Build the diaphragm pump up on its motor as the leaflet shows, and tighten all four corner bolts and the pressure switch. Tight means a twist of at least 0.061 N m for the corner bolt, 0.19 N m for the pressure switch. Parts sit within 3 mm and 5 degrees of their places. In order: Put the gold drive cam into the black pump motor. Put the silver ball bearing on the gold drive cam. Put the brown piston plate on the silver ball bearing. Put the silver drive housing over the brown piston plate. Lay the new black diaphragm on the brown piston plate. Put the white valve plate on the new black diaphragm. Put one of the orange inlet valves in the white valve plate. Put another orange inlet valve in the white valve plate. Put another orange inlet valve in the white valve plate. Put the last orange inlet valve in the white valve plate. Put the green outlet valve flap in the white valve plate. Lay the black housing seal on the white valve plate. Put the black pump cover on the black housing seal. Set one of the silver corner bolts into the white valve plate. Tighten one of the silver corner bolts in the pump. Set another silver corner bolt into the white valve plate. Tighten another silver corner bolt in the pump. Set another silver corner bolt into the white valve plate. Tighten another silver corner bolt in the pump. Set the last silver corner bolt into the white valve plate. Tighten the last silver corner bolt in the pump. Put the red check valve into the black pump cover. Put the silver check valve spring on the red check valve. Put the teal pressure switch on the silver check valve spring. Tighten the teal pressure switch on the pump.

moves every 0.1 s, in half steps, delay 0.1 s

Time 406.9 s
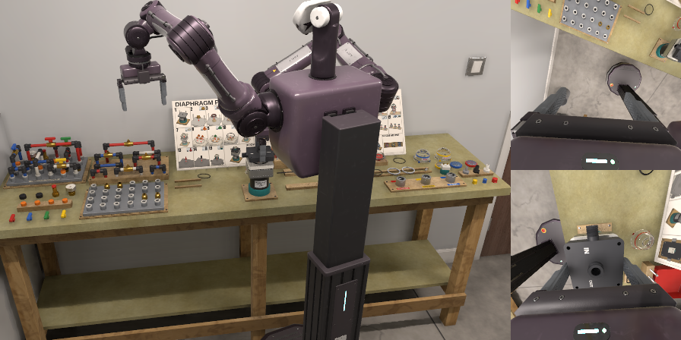C528 R506714685500600500485500599095e569604692 L416636614500600500591500540110e463569553

hold
hold
R502498499
hold
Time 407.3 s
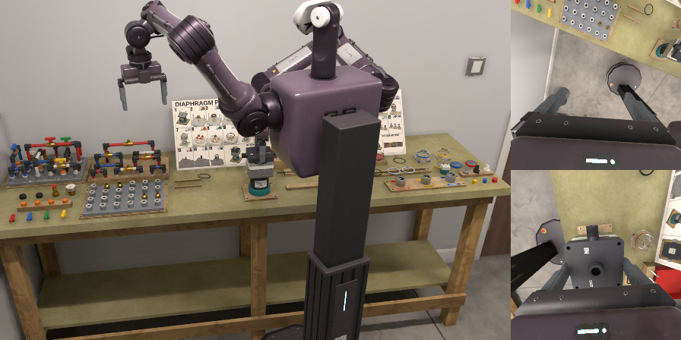C528 R506715685500600500485500599095e569604692 L417636614500600500591500540110e463569553

R503504498
R504508499
R504508499
R504506499
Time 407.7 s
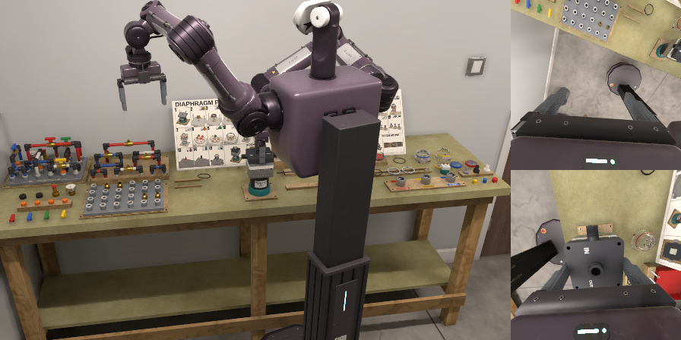C528 R506716685500600500485500599095e569605692 L416636614500600500591500540110e463569553

R503508498
R502508499
R502508499
R504508499
